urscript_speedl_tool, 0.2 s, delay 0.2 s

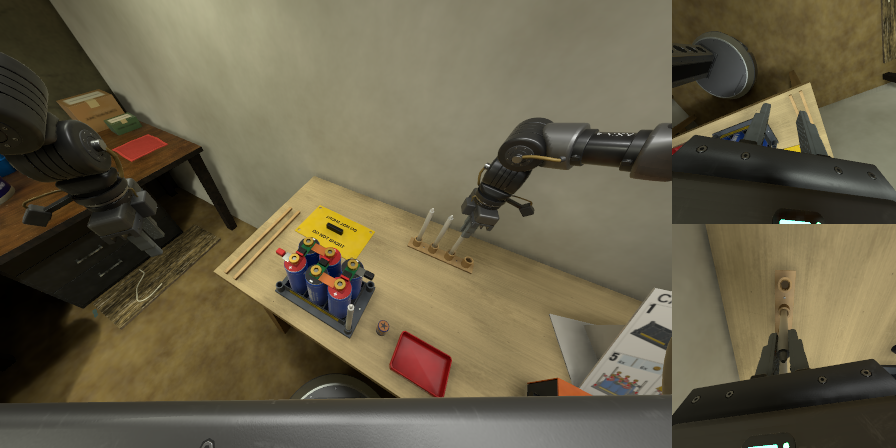R 387 521 416, 0 100 0, -27 0 -96, 13. L -374 377 272, 0 100 0, -39 0 92, 37. Base. Camera 674, 0 76 65, 100 0 0

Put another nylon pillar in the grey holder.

speedl(in_tool([-0.001, -0.001, -0.103, 0.00, 0.00, 0.00]), a=5) # right
rq_move(255) # right
speedl(in_tool([0.000, 0.000, 0.000, 0.00, 0.00, 0.00]), a=5) # left
rq_move(168) # left
set_base([0.000, 0.000, 0.00])
